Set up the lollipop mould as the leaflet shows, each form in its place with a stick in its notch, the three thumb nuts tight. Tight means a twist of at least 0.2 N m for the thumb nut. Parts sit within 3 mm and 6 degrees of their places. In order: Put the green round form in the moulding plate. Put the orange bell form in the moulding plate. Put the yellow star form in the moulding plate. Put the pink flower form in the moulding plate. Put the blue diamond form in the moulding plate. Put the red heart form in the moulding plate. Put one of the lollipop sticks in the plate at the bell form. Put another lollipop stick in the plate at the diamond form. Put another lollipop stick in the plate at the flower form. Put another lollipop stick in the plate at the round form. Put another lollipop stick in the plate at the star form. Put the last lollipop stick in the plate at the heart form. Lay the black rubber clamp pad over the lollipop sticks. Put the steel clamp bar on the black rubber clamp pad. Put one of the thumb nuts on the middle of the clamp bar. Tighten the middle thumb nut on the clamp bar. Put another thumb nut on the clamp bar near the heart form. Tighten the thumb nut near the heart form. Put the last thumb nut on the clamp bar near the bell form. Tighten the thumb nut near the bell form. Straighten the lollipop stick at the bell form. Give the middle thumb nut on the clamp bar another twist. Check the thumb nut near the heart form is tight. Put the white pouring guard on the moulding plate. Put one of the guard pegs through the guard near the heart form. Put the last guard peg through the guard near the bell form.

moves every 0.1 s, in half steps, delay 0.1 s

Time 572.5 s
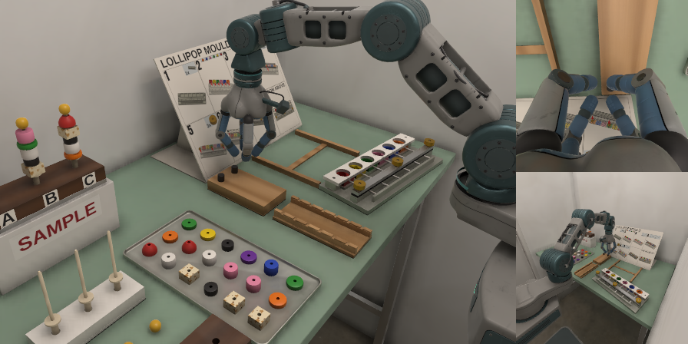C531 R498625479500600500400500490026t500477657i523500657m500523657r477500657e560546444

R485518498
R489516499
R490514498
R492512500
R494508500
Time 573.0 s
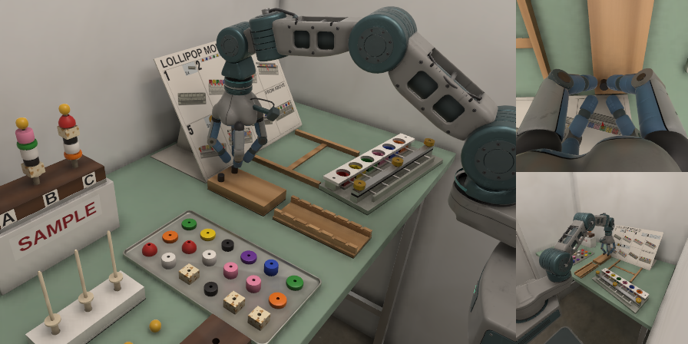C531 R494630478500600500401500489026t500477657i523500657m500523657r477500657e555551444

R499504501
hold
R501500499
hold
hold
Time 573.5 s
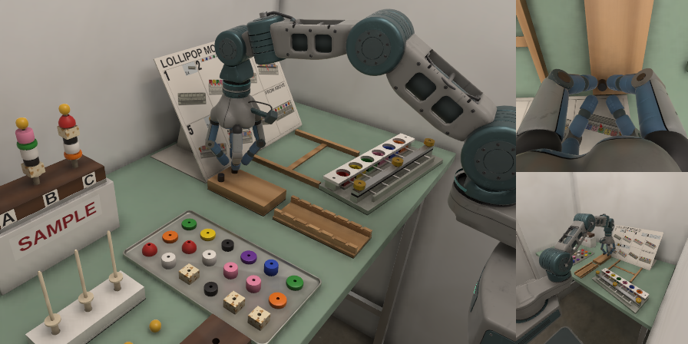C531 R493631478500600500401500490026t500477657i523500657m500523657r477500657e555551443

R500506500
R500512500
R500516500
R500514500
R500512500
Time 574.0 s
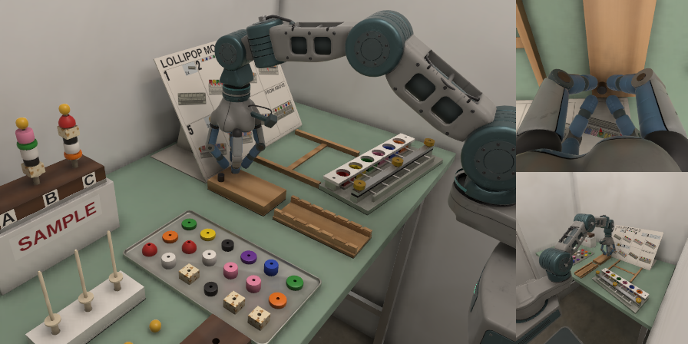C531 R493633478500600500401500490026t500477657i523500657m500523657r477500657e555552444

R500510500
R500508500
R500506500
hold
hold
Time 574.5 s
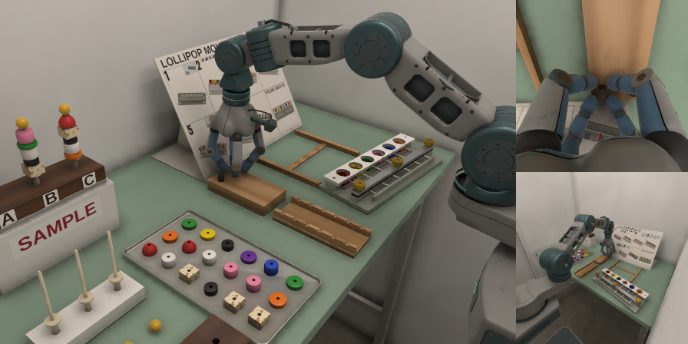C531 R493635478500600500401500490026t500477657i523500657m500523657r477500657e554553444

hold
Rt500505500i496500500m500496500r504500500
hold
Rt500505500m500496500r505500500
Rt500505500i496500500m500496500r505500500
Rt500505500i496500500m500496500r505500500
Rt500505500m500496500r505500500
